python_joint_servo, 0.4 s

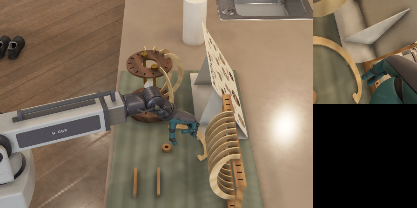R joints -3 91 37 -3 -53 -21, 678 30 1018, 7 -27 -96, 94 34 -3, 66, tips 15 5 122, 24 88 123, 6 86 123, -9 31 78, -18 32 70. Torso joints 709. Base. Camera 277 -1150 2233, 19 74 -65, 97 -26 -1
arm.servo_j([-0.061, 1.586, 0.037, -0.059, -0.921, -0.367])
arm.gripper.move(0.066)
arm.move_thumb(0.015, 0.005, 0.122)
arm.move_index(0.024, 0.088, 0.123)
arm.move_middle(0.006, 0.086, 0.123)
arm.move_ring(-0.009, 0.031, 0.078)
arm.move_little(-0.018, 0.032, 0.070)
torso.move(0.709)
base.move(0.000, 0.000, 0.000)

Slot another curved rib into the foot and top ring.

arm.servo_j([-0.081, 1.660, 0.018, -0.315, -0.975, -0.021])
arm.gripper.move(0.040)
arm.move_thumb(0.015, 0.017, 0.122)
arm.move_index(0.024, 0.072, 0.123)
arm.move_middle(0.006, 0.068, 0.123)
arm.move_little(-0.018, 0.032, 0.071)
